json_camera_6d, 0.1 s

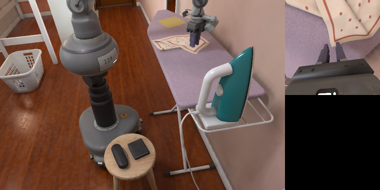R 275 -273 1089, 5 76 65, 73 -47 49, 24. Camera 1449, -5 -76 -65
{"arm": {"position": [0.275, -0.273, 1.089], "rotation": [-0.682, -0.446, 0.579, 0.729, -0.474, 0.494], "gripper": 0.024}}

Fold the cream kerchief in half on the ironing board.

{"arm": {"position": [0.276, -0.266, 1.095], "rotation": [-0.676, -0.451, 0.583, 0.735, -0.470, 0.489], "gripper": 0.024}}
